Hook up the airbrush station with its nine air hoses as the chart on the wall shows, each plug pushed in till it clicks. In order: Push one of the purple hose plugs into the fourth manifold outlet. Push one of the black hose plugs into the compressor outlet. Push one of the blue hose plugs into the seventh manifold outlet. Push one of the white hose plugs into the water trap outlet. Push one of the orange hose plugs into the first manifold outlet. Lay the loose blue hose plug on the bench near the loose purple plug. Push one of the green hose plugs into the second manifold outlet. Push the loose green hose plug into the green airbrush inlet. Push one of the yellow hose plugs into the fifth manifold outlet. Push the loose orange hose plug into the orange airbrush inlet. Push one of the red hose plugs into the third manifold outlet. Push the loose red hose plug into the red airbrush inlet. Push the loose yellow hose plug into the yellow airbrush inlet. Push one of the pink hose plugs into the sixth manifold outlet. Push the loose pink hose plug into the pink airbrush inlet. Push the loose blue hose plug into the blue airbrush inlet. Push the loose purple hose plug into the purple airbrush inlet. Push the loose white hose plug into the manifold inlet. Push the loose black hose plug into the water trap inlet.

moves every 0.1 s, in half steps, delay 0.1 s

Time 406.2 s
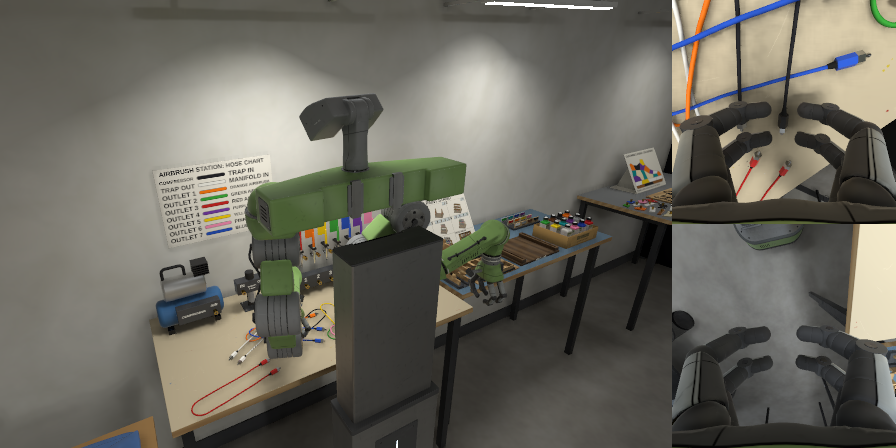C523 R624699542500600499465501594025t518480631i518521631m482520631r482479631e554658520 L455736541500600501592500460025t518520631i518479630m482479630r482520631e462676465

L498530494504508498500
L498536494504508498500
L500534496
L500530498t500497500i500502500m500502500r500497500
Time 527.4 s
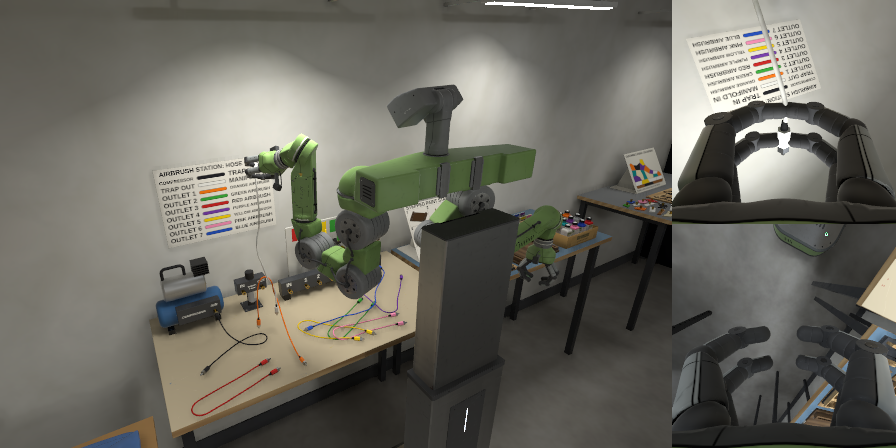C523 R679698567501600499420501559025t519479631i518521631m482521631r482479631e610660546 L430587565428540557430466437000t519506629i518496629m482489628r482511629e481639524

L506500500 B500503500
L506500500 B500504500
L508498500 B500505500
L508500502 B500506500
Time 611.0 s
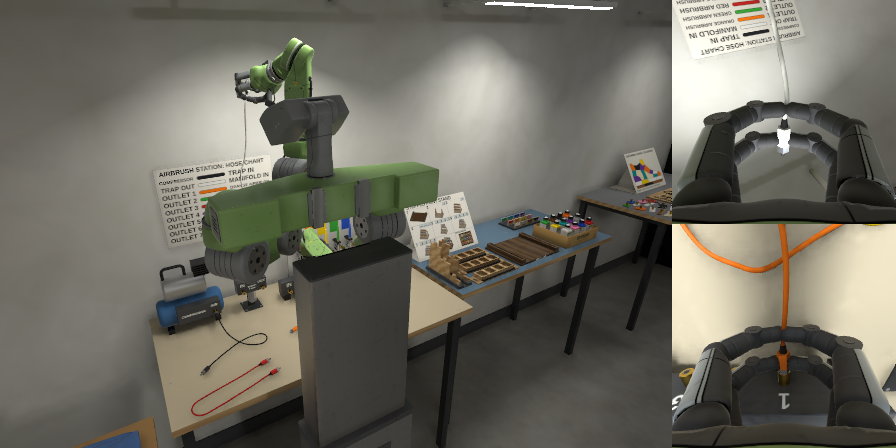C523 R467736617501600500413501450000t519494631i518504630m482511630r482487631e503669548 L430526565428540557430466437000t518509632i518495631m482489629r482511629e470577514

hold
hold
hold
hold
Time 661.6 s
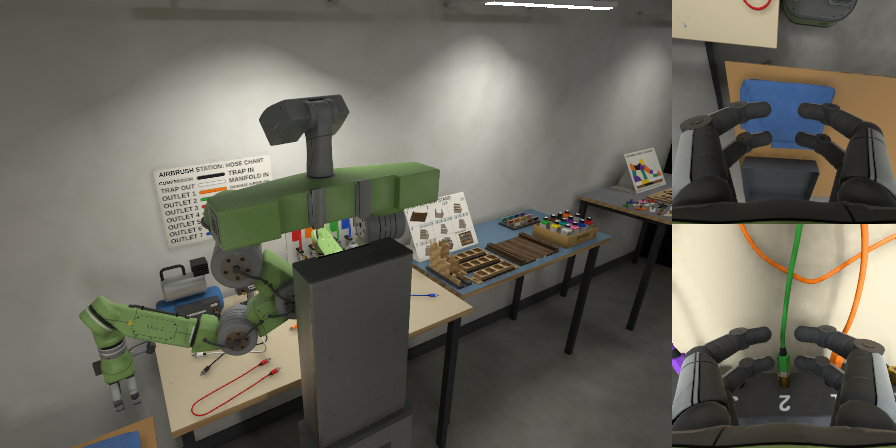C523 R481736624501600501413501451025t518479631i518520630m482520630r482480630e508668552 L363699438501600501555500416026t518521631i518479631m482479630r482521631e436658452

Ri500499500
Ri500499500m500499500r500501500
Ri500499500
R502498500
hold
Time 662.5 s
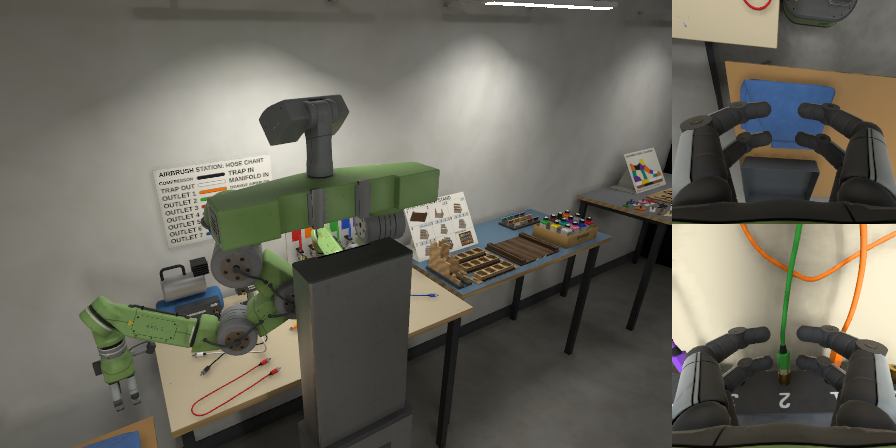C523 R481735624501600501413501451025t518479631i518521631m482521631r482479631e508668552 L363699438501600501555500416026t518521631i518479631m482479630r482521631e436658452

R519464472500506500500
R525460458500514500500
R541470451498536500500
R559484451498560500500
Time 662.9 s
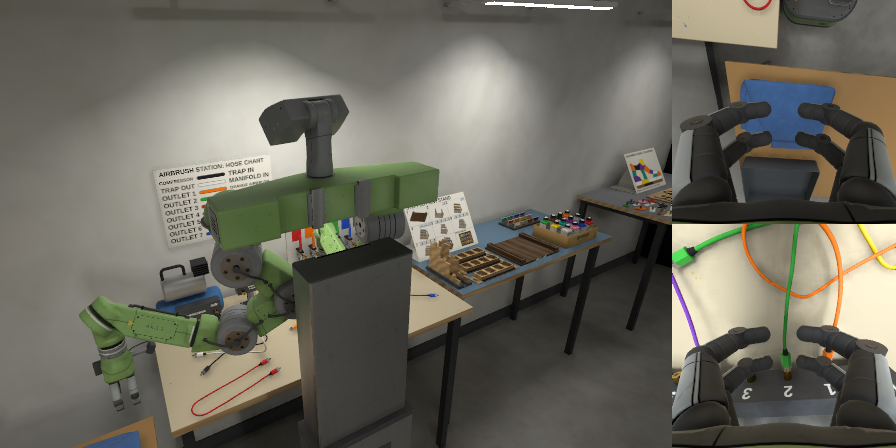C523 R485728617501600502409501458025t518479631i518521631m482521631r482480631e511671546 L363699438501600501555500416026t518521631i518479631m482479630r482521631e436658452

R579500460498578500500
R595512472498590500500
R600520480498594500500
R602522484498592498500
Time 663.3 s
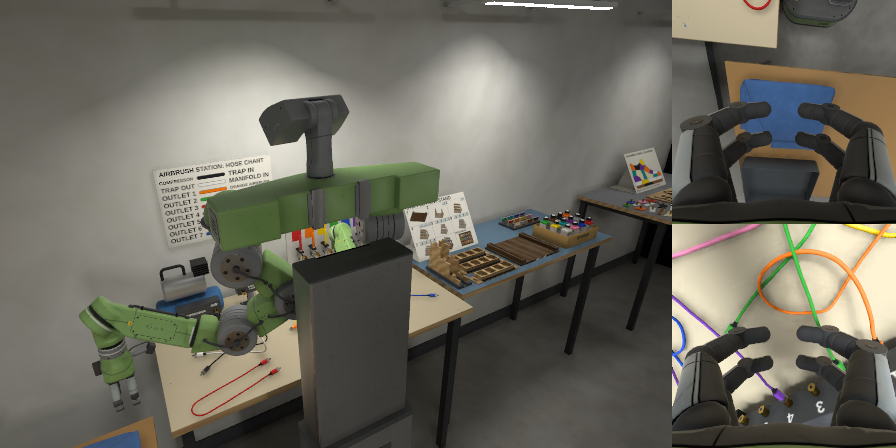C523 R502728609501600501401500517025t518479631i518521631m482521631r482480631e519677536 L363699438501600501555500416026t518521631i518479631m482479630r482521631e436658452

R586526488498576498500
R564532491498560500500
R538530495500536500500
R516524496500514498500
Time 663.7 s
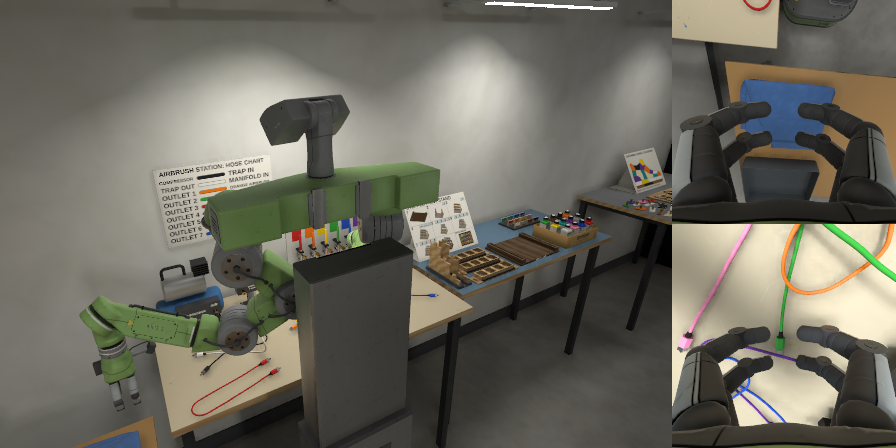C523 R518734607500600499423501564025t518479631i518521631m482521631r482480631e525681532 L364699438501600501555500416026t518521631i518479631m482479630r482521631e436658452

R506514498500504498500
hold
hold
R500508500502500500500
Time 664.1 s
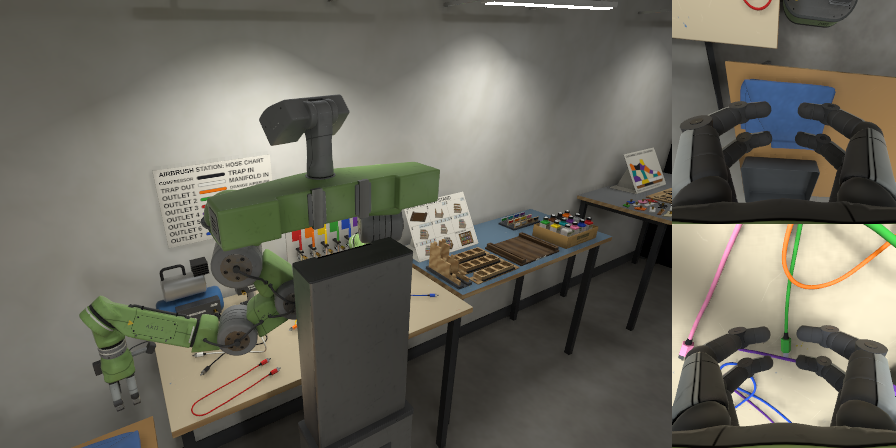C523 R519737607501600499426502567025t518479631i518521631m482521631r482480631e526682531 L363699438501600501555500416026t518521631i518479631m482479630r482521631e436658452

R500520502502502500500
R500530502500504500500
R500536500500504500500
R500536500
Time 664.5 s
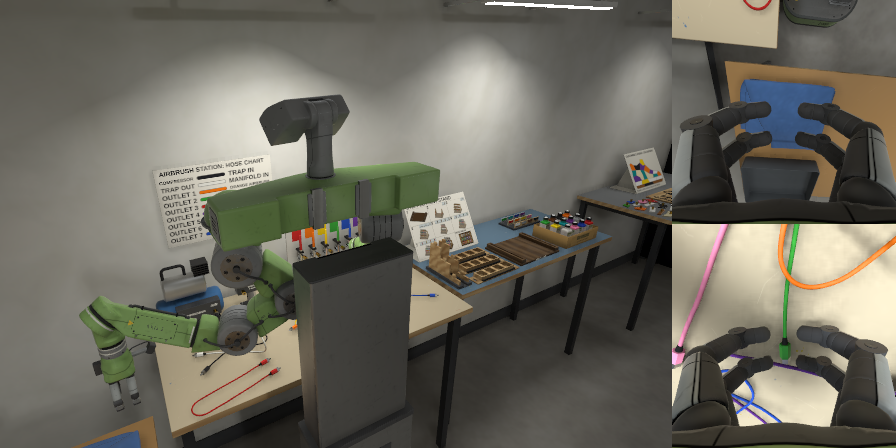C523 R519742608501600499427502568025t518479631i518521631m482521631r482480631e526683532 L363699438501600501555500416026t518521631i518479631m482479630r482521631e436658452

R500530500t500502500i500497500m500497500r500503500
R500520498t500505500i500495500m500495500r500505500
R500510498i500495500m500495500r500505500
Rt500504500i500495500m500495500r500505500
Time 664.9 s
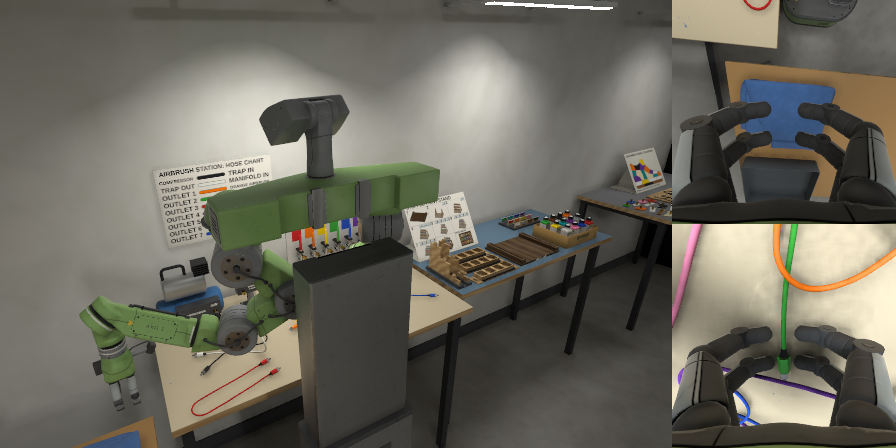C523 R519748608501600499427502569019t518482631i518518631m482518631r482483631e525683532 L363699438501600501555500416026t518521631i518479631m482479630r482521631e436658452

R502502498t500503500i500495500m500495500r500505500
Ri500495500m500495500r500505500
Rt500503500i500495500m500500499r500499500
Rt500503500i500495500m500501500r500499500
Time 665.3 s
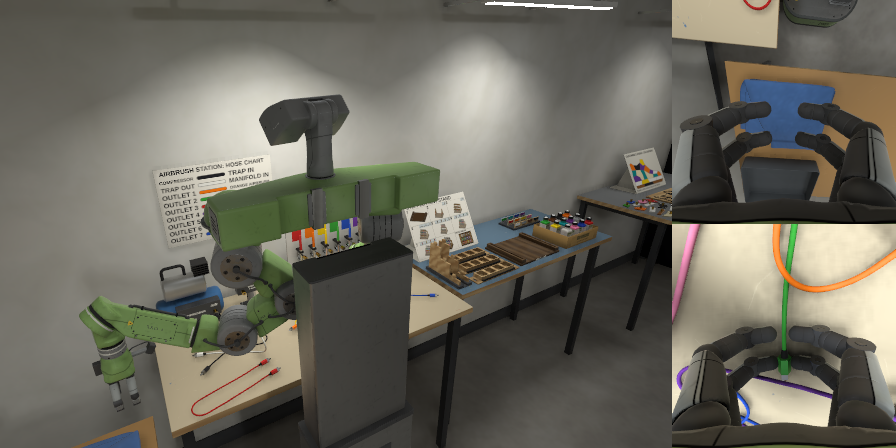C523 R519748608501600499427501569010t518486631i518512631m482514631r482486631e525683532 L363699438501600501555500416026t518521631i518479631m482479630r482521631e436658452

Rt500504500i500495500
Rt500504500i500495500
Rt500504500i500495500
Rt500504500i500495500
Rt500504500i500494500
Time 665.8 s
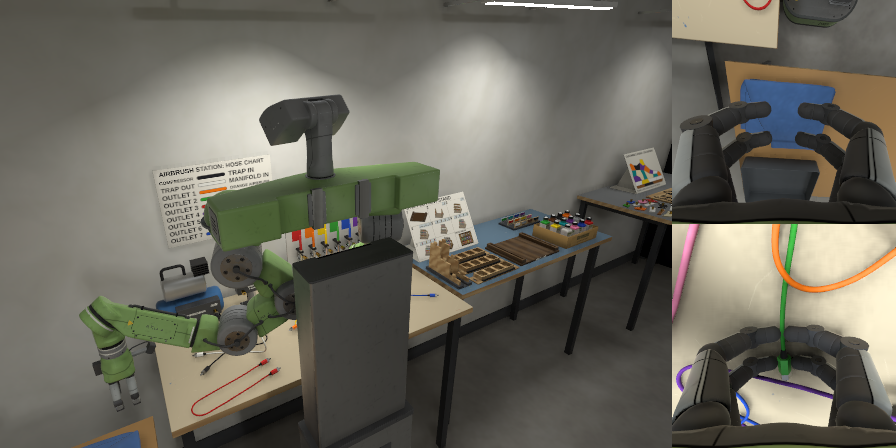C523 R519748608501600499427501569001t518490631i518508631m482515631r482485631e525683532 L363699438501600501555500416026t518521631i518479631m482479630r482521631e436658452

R502500498t500503497i500494496m500494497r500506497
R502500496t500510493i500484489m500483491r500517491
R498498492t500516487i500475479m500475483r500525483
R492494488i500476481
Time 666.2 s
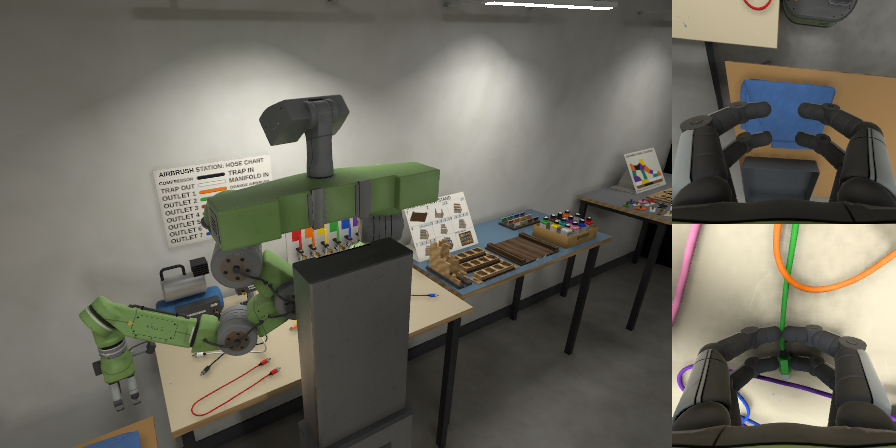C523 R519748608501600499427501569000t518491631i518506631m482512629r482488629e525683532 L363699438501600501555500416026t518521631i518479631m482479630r482521631e436658452

R486494482t500514490i500478484m500480487r500521487
R484492482t500514490i500478483m500479487r500522486
R486484484t500515489i500477482m500479486
R492478488i500476482m500478485r500523485
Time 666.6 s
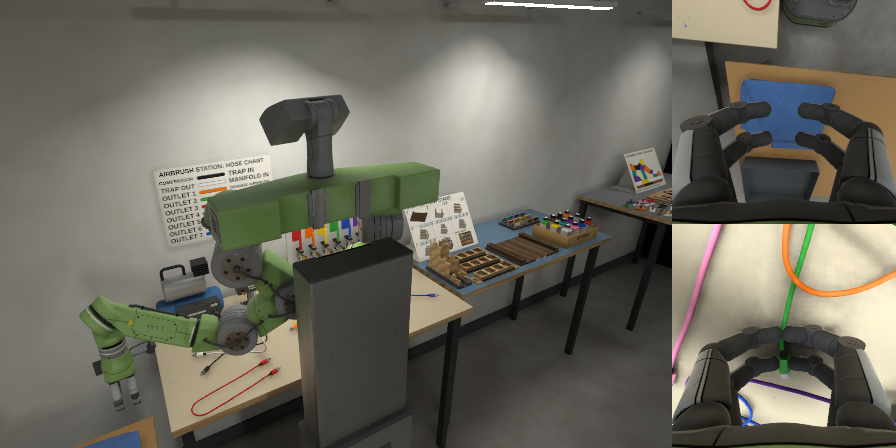C523 R516747605501600499427501569000t518492630i518506630m482512629r482488629e525684529 L363699438501600501555500416026t518521631i518479631m482479630r482521631e436658452

R496472494t500516488i500475481m500477484r500524484
R498472496i500475480r500525483
R500482498t500517487i500474479m500476483
Rr500526482
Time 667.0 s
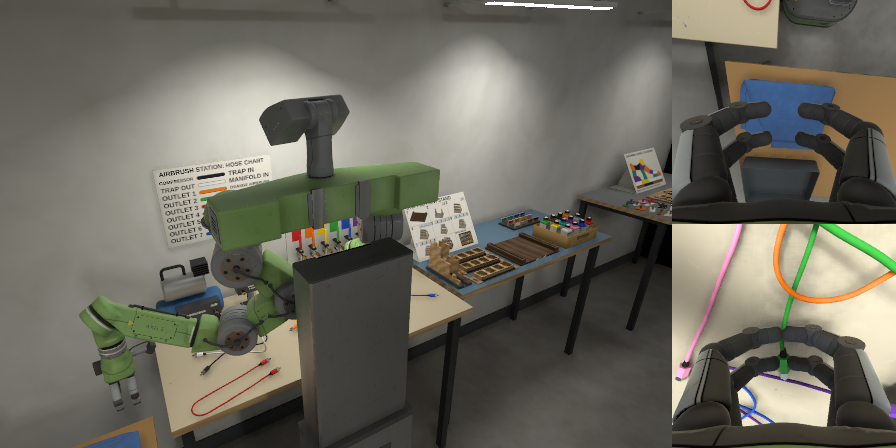C523 R515741603501600500427501569000t518492630i518506630m482511629r482488629e525684527 L363699438501600501555500416026t518521631i518479631m482479630r482521631e436658452

Rm500475482
hold
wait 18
R506484498500490500500
R510464496500476500500
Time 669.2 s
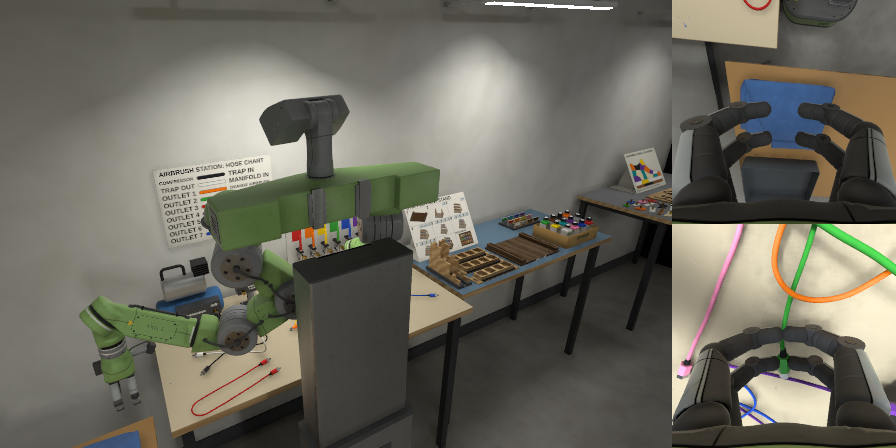C523 R515741603501600499427501568000t518493630i518506630m482511629r482488630e525684528 L363699438501600501555500416026t518521631i518479631m482479630r482521631e436658452

R518438496500456500500
R522418500500440500500
R516406516500430500500
R507406532498428500500
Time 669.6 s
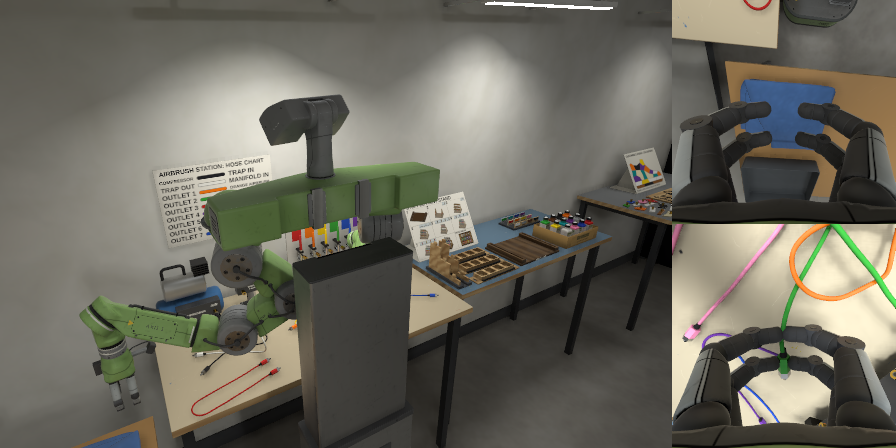C523 R519729604501600500410501544000t518493630i518506630m482511629r482488630e525681528 L363699438501600501555500416026t518521631i518479631m482479630r482521631e436658452

R497408550498426500500
R489412564498426500500
R485418568498428498500
R483428566500432498500
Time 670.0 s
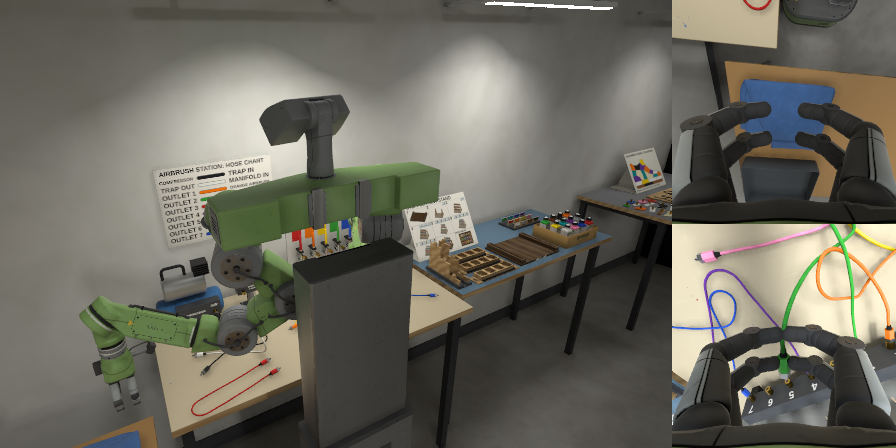C523 R518709614501600500400501490000t518493630i518506630m482511629r482488630e525669541 L363699438501600501555500416026t518521631i518479631m482479630r482521631e436658452

R481452560500448500500
R479480552502466500500
R479504544502482500500
R481516536
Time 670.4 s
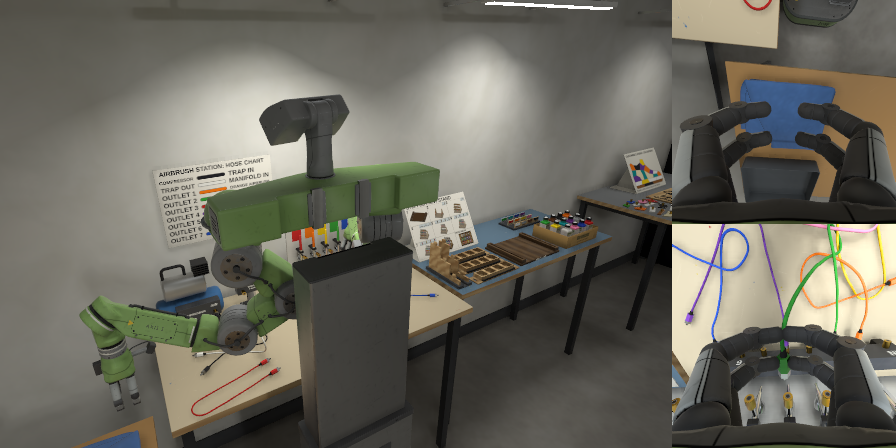C523 R514699628502600500412501453000t518493629i518506630m482511629r482488630e522657555 L363699438501600501555500416026t518521631i518479631m482479630r482521631e436658452

R487516526
R492510514
R496504504
hold
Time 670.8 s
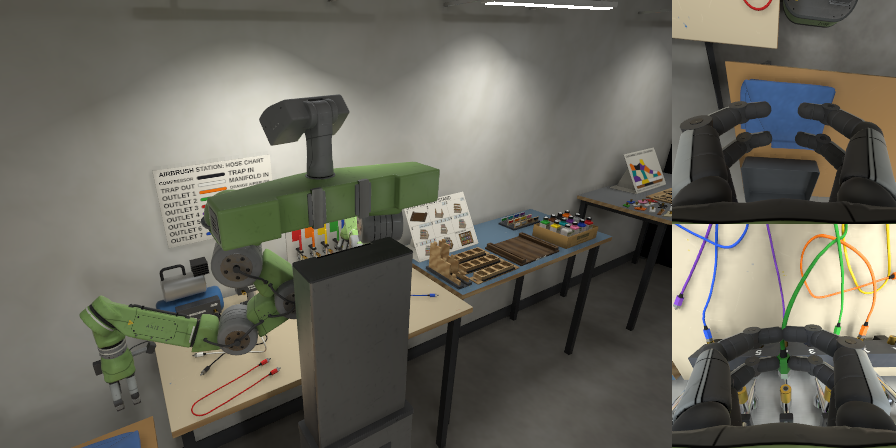C523 R511702634502600500413501450000t518493629i518506630m482511629r482488630e520656560 L363699438501600501555500416026t518521631i518479631m482479630r482521631e436658452

Ri500474478
hold
hold
hold
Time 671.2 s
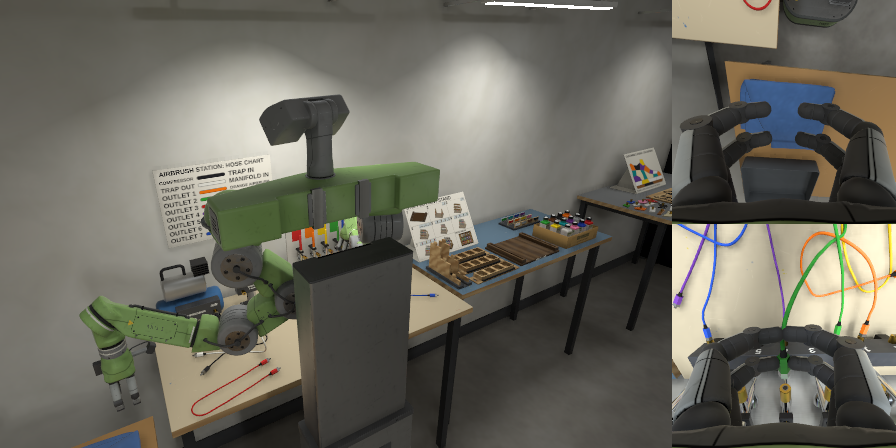C523 R511702634502600500413502451000t518493629i518506630m482511629r482488630e520656560 L364699438501600501555500416026t518521631i518479631m482479630r482521631e436658451

hold
R500498498
hold
Rt500516488
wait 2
R498496502
R496494506
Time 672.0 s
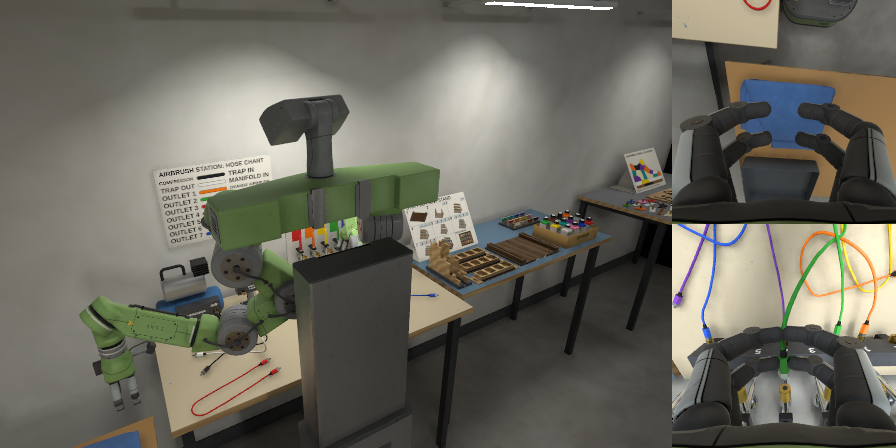C523 R511702634502600500413502451000t518493629i518506630m482511629r482488630e520656560 L363699438501600501555500416026t518521631i518479631m482479630r482521631e436658452

R496494508
R496494508
R494496508
R494496510
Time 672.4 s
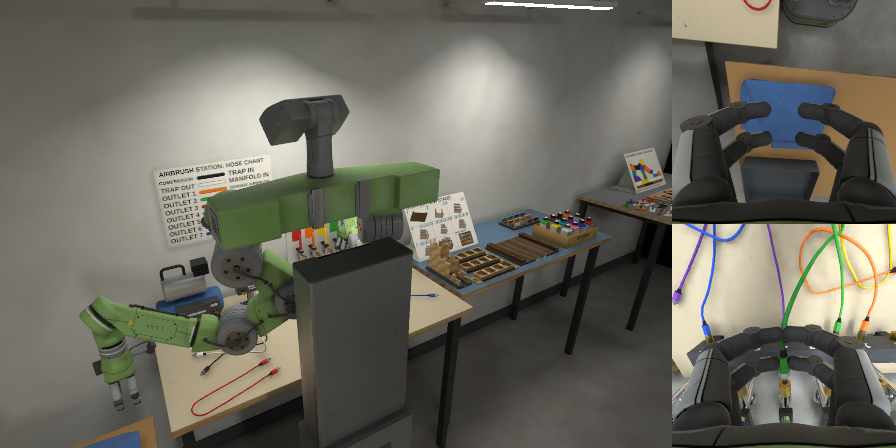C523 R510702636501600500413501451000t518493629i518506630m482511629r482488630e520655562 L363699438501600501555500416026t518521631i518479631m482479630r482521631e436658452

R494498512
R492498514
R492498514
R492498516
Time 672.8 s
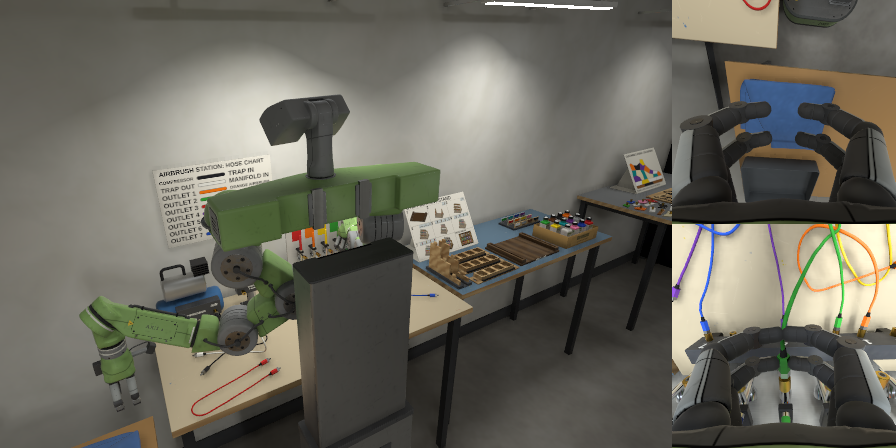C523 R509702638501600500413501451000t518493629i518506630m482511629r482488630e519653564 L364699438501600501555500416026t518521631i518479631m482479630r482521631e436658452

R492498518
R492498516
hold
hold
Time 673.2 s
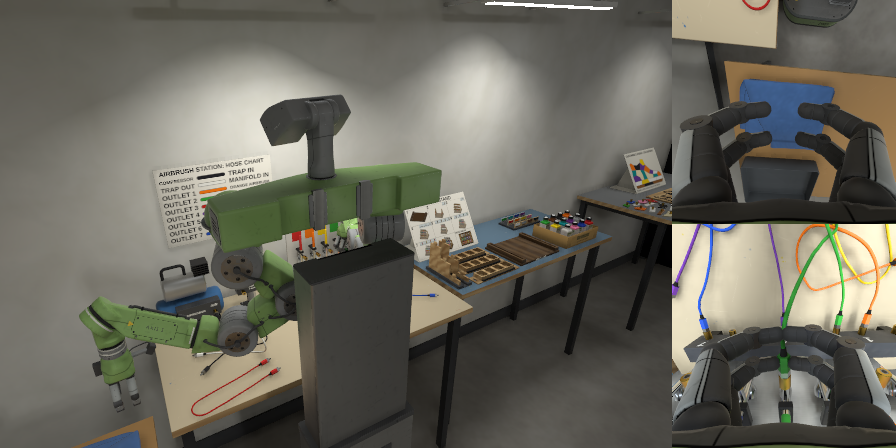C523 R508702639501600500413501451000t518493629i518506630m482512629r482488630e518652565 L364698437501600501555501416026t518521631i518479631m482479630r482521631e436658451

hold
hold
R496496508
R498496502
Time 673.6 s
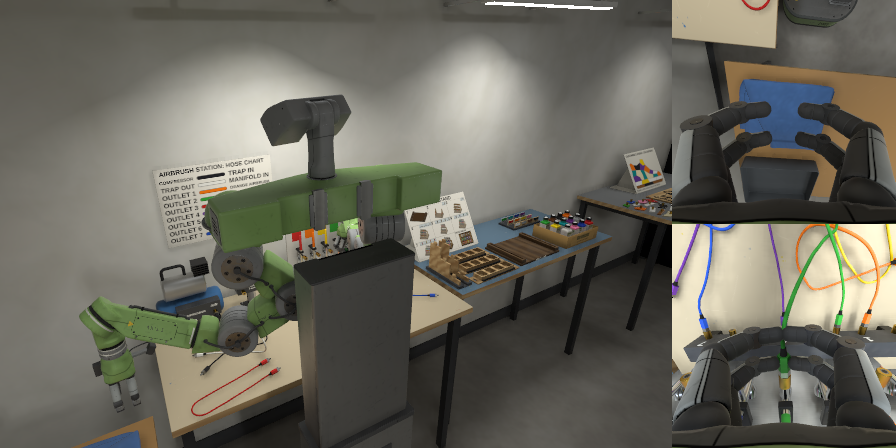C523 R508702639501600501413501451000t518493629i518506630m482511630r482488630e518653565 L364698437501600501555501416026t518521631i518479631m482479630r482521631e436658451

R502496496
R504496492
hold
R502496492
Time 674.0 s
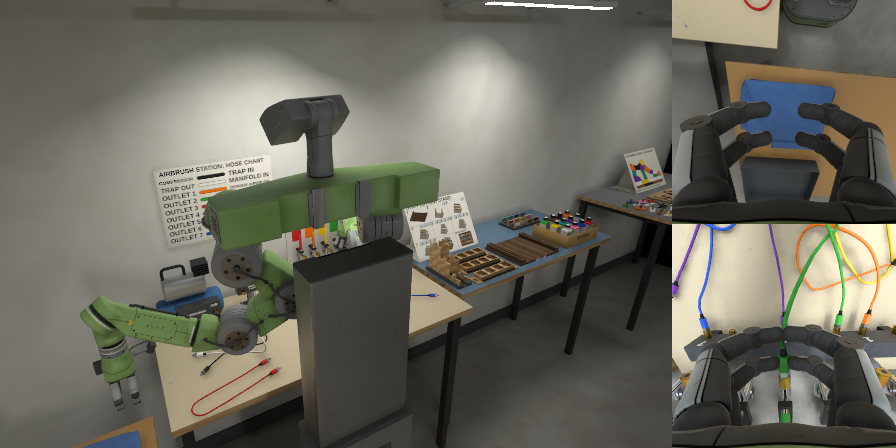C523 R508702639501600501413502451000t518493629i518506630m482511630r482487630e519654564 L363699438501600501555500417026t518521631i518479631m482479630r482521631e436658452

hold
hold
R502496496
hold
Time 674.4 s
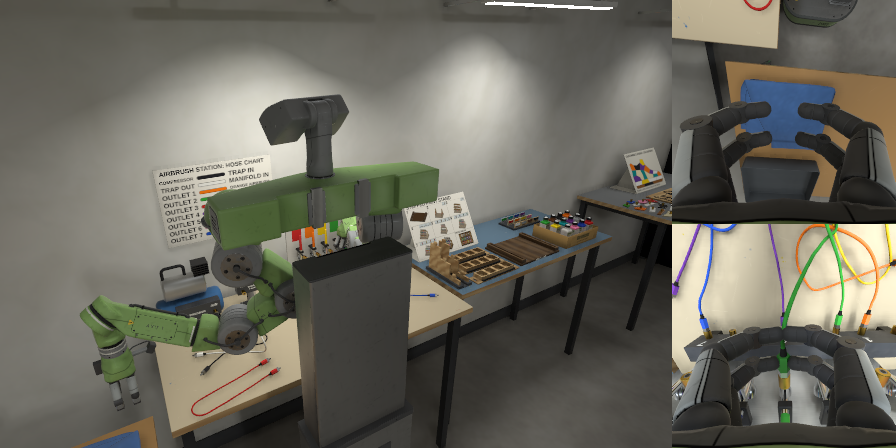C523 R508702639501600500413501451000t518493629i518506630m482511630r482487630e519653564 L363699438501600501555500417026t518521631i518479631m482479630r482521631e436658452

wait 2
R502498494
R504498492t500512491i500480484m500480486r500521485
Rt500499497i500496494m500494495r500508494
R506500492t500489501i500511499m500506500r500495500
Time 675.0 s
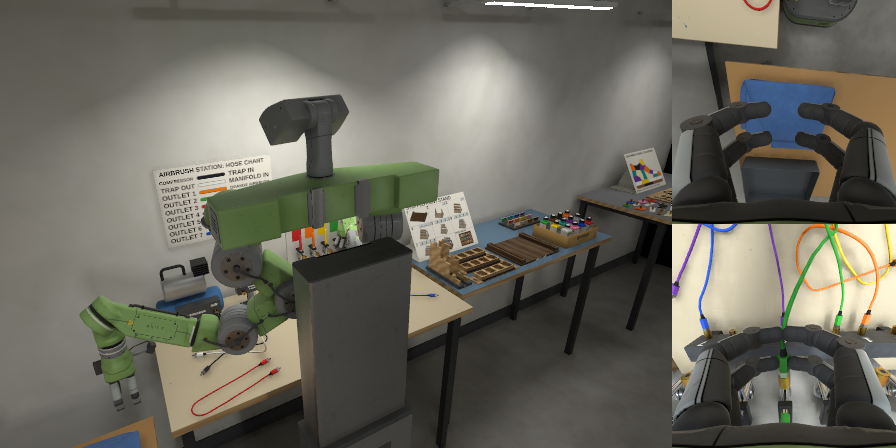C523 R508701639502600500413501451000t518493629i518506631m482511630r482487630e519653564 L363699438501600501555500416026t518521631i518479631m482479630r482521631e436658451

Rt500486502i500515500m500510501r500492501
Rt500487503i500516501m500511502r500491502
Rt500494501i500509501m500507501r500494501
Rt500499499i500503500m500502500r500498500
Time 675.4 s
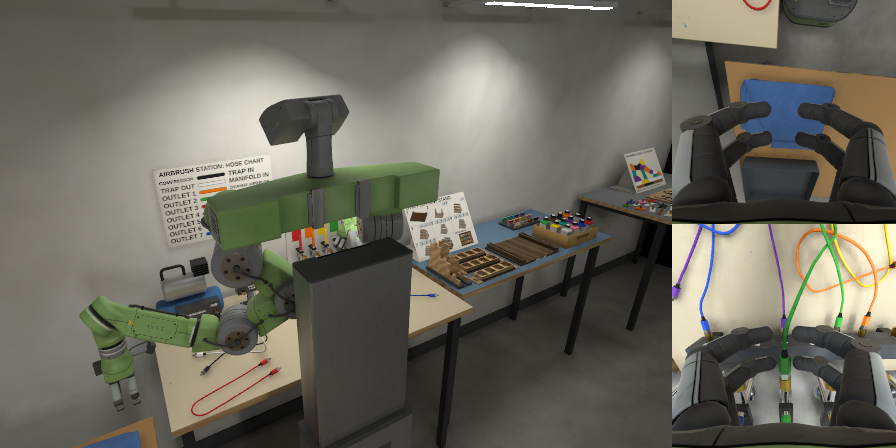C523 R509701638501600500413502451022t518480631i518518630m482519630r482481630e519654563 L364699438501600501555500416026t518521631i518479631m482479630r482521631e436658451

Rt500501499i500499500
Rt500501500m500499500
hold
hold
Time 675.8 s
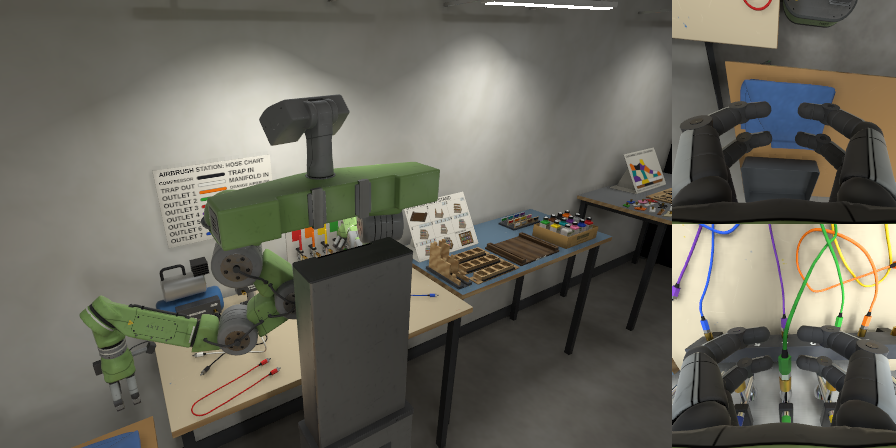C523 R509702638502600500413501451026t518479630i518521630m482521630r482479631e519654564 L363699438501600501555500416026t518521631i518479631m482479630r482521631e436658451

R500496498
hold
hold
R500498498
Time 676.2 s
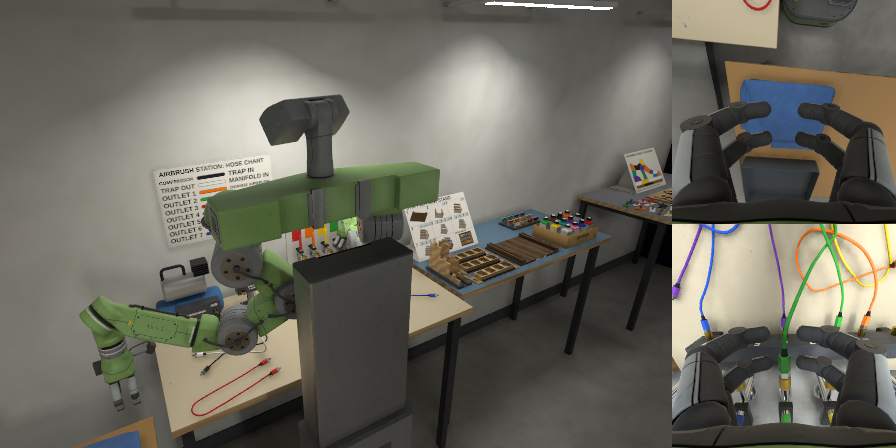C523 R508701638502600500413502451025t518479631i518520630m482521630r482479631e519653564 L363699438501600501555500416026t518521631i518479631m482479630r482521631e436658451

R500494498
R504482492
R508470486
R515462472500494502500
R521460458500486502500
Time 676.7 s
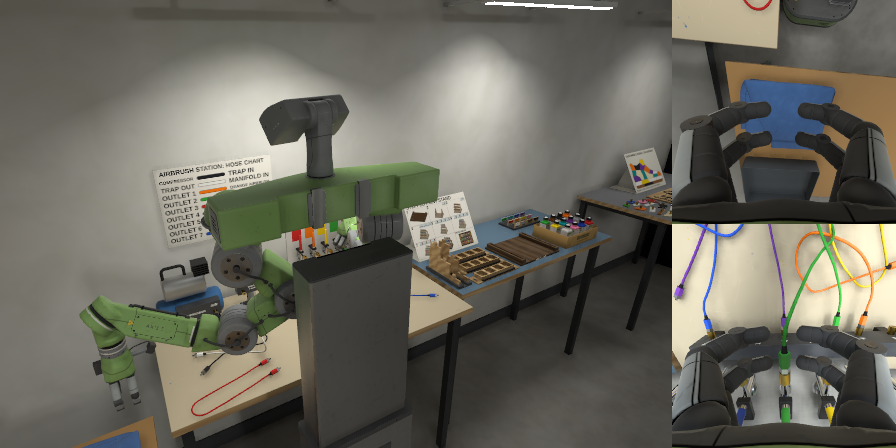C523 R509698637502600501413502451025t518479631i518520630m482521630r482479631e519653563 L363699438501600501555500416026t518521631i518479631m482479630r482521631e436658452

R517470442500466500500
R509486430498442498500
R488502422498424498500
R466512419498412500500
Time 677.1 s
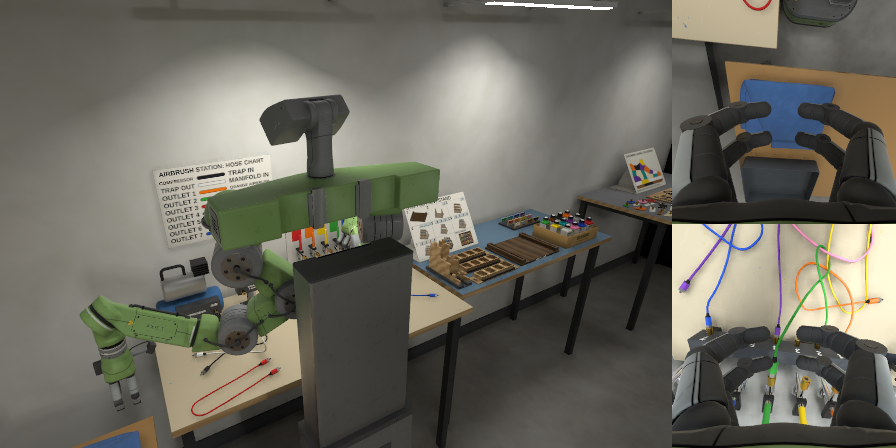C523 R512692626501600502428502431025t518479631i518520630m482521630r482479631e521653553 L364699438501600501555500416026t518521631i518479631m482479630r482521631e436658452

R450518419498406500500
R444520421498406500500
R442522421498406500500
R442524421498406500500
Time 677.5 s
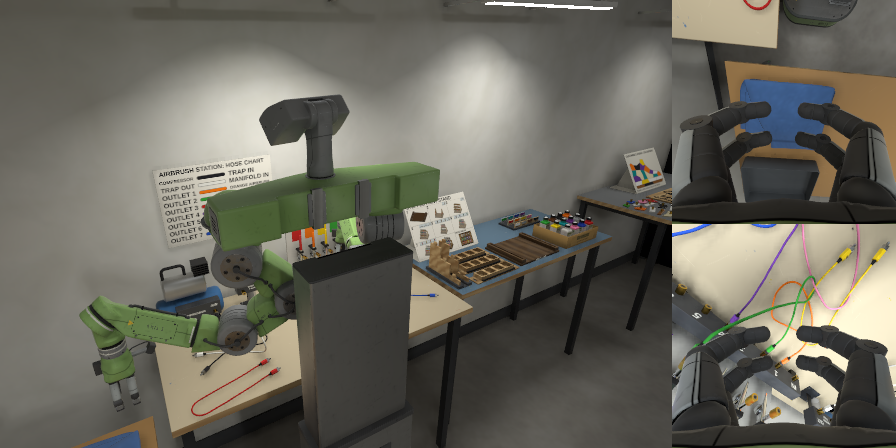C523 R503695610500600502487502401025t518479631i518520630m482521630r482479631e519656537 L363699438501600501555500416026t518521631i518479631m482479630r482521631e436658452

R443530425498406500500e495500442 Le500502500
R443540427498406500500
R445546429498408500500
R447548431498408500500
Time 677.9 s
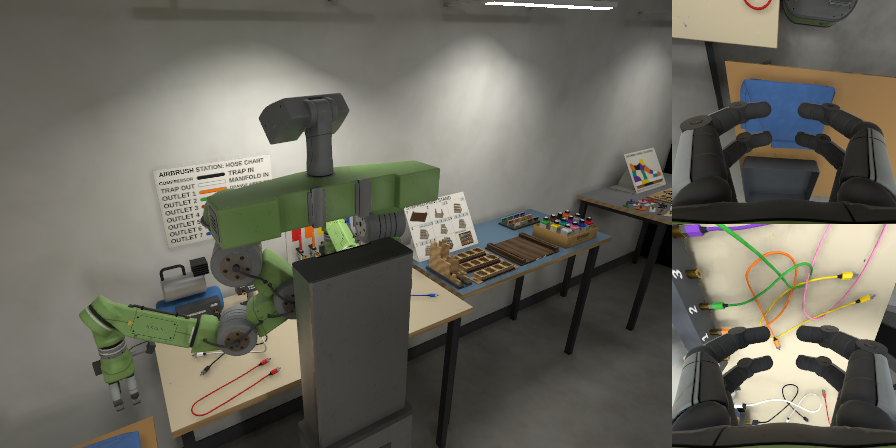C523 R490702594499600501555502416025t518479631i518520630m482521630r482479631e518657524 L363699438501600501555500417026t518521631i518479631m482479630r482521631e436658451

R449546431500408500500
R451544427500408502500
R463542423498408502500
R478536418498408502500e523522452
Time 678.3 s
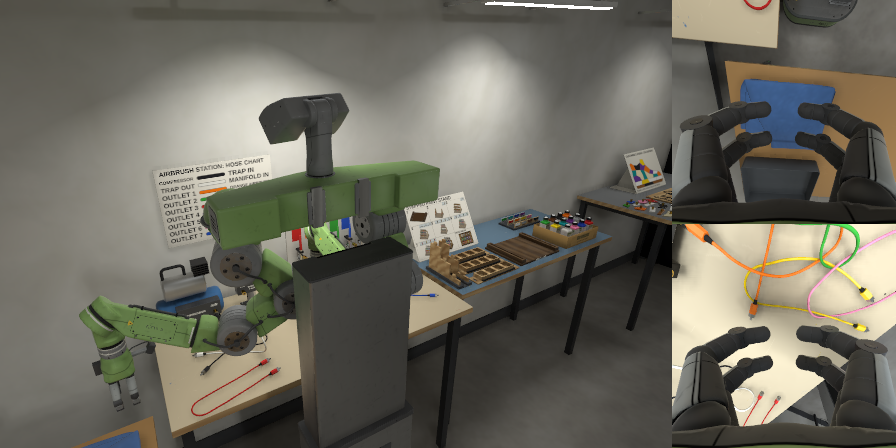C523 R478712579499600501596501471025t518479631i518520630m482521630r482479631e519660514 L363699438501600501555500416026t518521631i518479631m482479630r482521631e436658452

R496530414500412502500e535522447
R510528414500416502500
R513520432498434500500
R513512454498456500500
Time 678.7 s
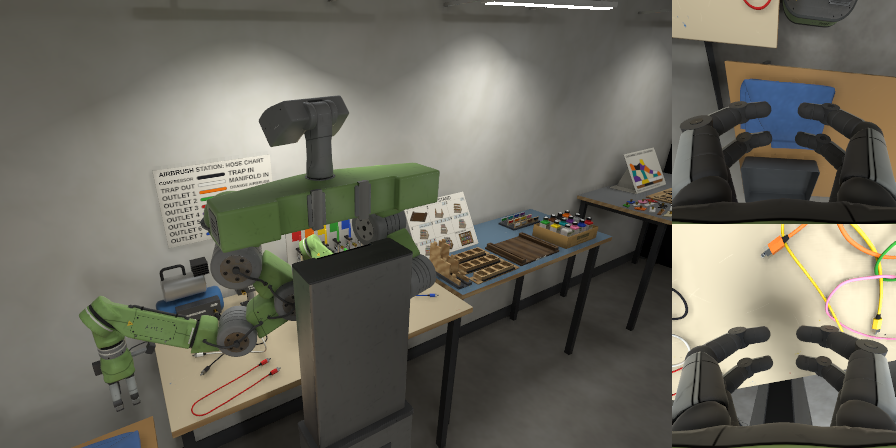C523 R475720561499600500593501537025t518479631i518520630m482521630r482479631e526664503 L363699438501600501555500416026t518521631i518479631m482479630r482521631e436658451

R508506478498478500500
R504504492498492500500
Re502514498
Re500516500 Le500498500
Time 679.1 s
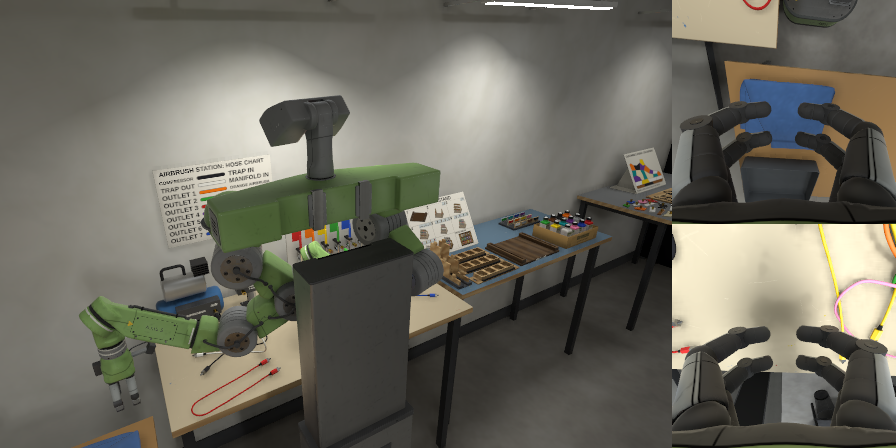C523 R476721554499600499583501556025t518479631i518520630m482521630r482479631e530663499 L363699438501600501555500416026t518521631i518479631m482479630r482521631e436658451

hold
hold
hold
hold
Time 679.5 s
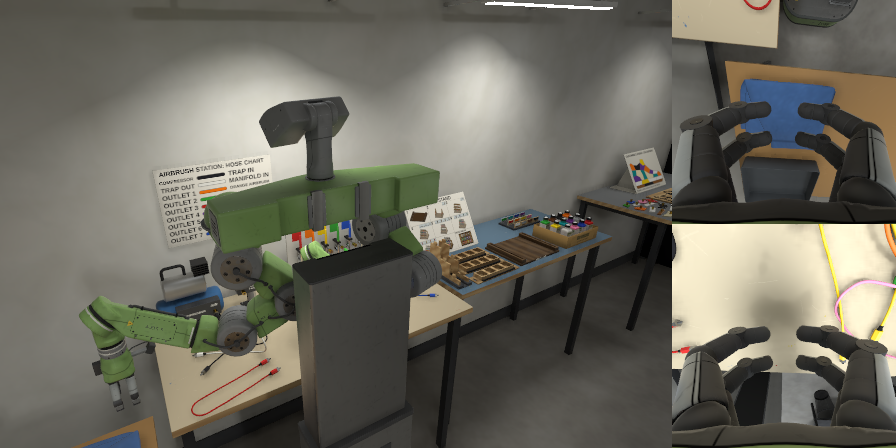C523 R476721554499600499583501556025t518479631i518520630m482521630r482479631e530665499 L363699438501600501555500416026t518521631i518479631m482479630r482521631e436658451

B501498501
B500490501
B500477500
B500464499
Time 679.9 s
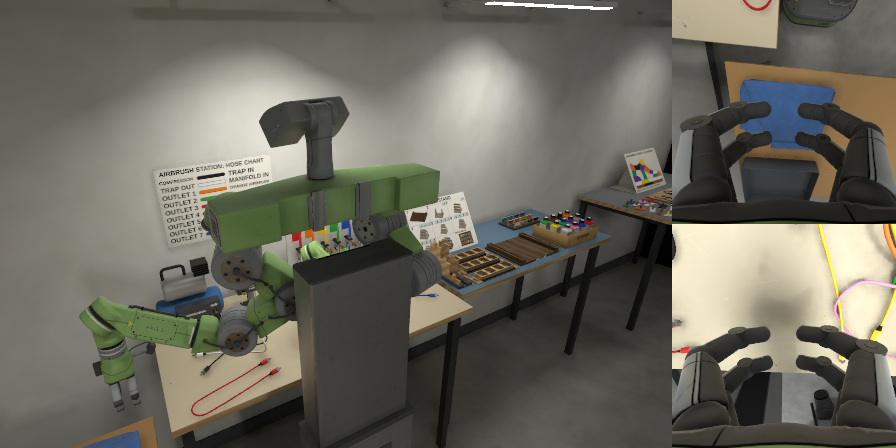C523 R477721555500600499583501556025t518479631i518520630m482521630r482479631e531665500 L364699438501600501555500417026t518521631i518479631m482479630r482521631e437658452

R514500506500500502500 B500454500
B499446500
B499443500
B499444500
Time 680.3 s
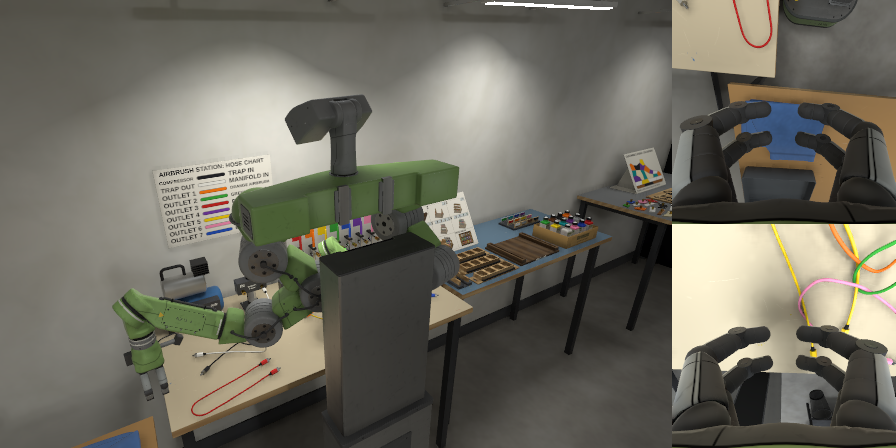C523 R497722566499600499583501556025t518479631i518520630m482521630r482479631e553665512 L384698450501600501555500416026t518521631i518479631m482479630r482521631e460658465

B499448500
B500455500
B500466500
B500479500
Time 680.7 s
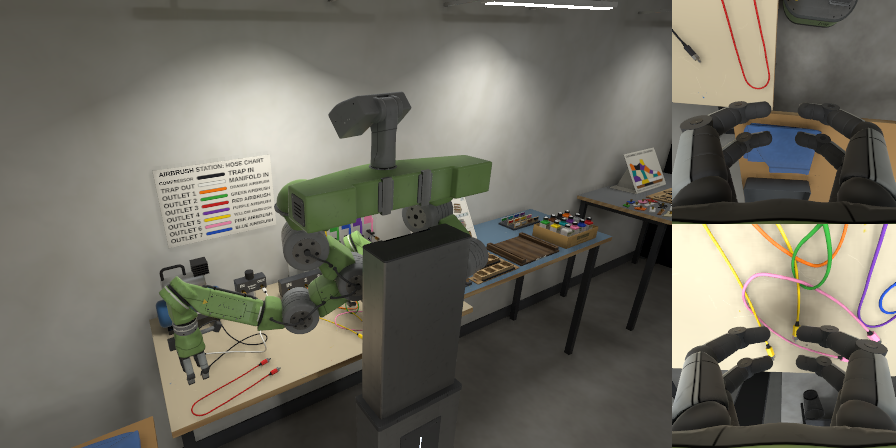C523 R515721576499600499583502556025t518479631i518520630m482521630r482479631e567665520 L402698459500600501555500417026t518521631i518479631m482479630r482521631e474658472

hold
hold
R492500494 B500500500
R496512494
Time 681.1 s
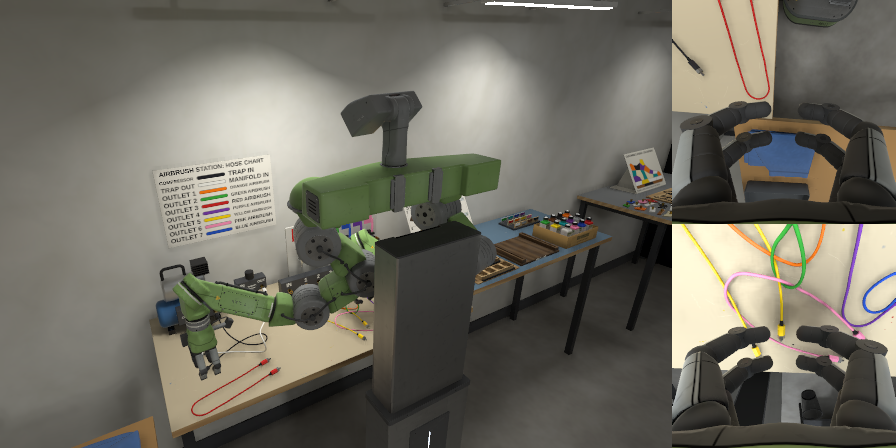C523 R519721578499600499583502556025t518479631i518520630m482521630r482479631e572665523 L406698462501600501555500417026t518521631i518479631m482479630r482521631e478658475

R504530496
R504552494
R502564490
R498554488
